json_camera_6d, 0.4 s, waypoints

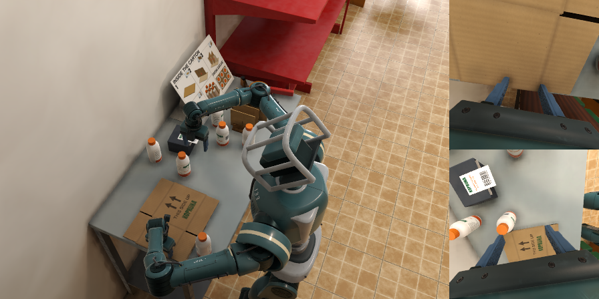R -123 -19 1740, 1 63 78, 92 30 -26, 83. L -251 417 1661, 1 63 78, 87 38 -31, 60. Base. Camera 2432, -1 -63 -78
{"right": {"position": [-0.123, -0.019, 1.740], "rotation": [0.397, -0.718, 0.571, 0.918, 0.303, -0.257], "gripper": 0.083}, "left": {"position": [-0.251, 0.417, 1.661], "rotation": [0.492, -0.680, 0.544, 0.871, 0.379, -0.313], "gripper": 0.060}, "base": [0.000, 0.000, 0.000]}

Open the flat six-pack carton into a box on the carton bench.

{"right": {"position": [-0.124, -0.018, 1.740], "rotation": [0.397, -0.718, 0.571, 0.918, 0.303, -0.257], "gripper": 0.083}, "left": {"position": [-0.243, 0.426, 1.663], "rotation": [0.489, -0.680, 0.546, 0.872, 0.372, -0.318], "gripper": 0.061}, "base": [0.000, 0.000, 0.000]}
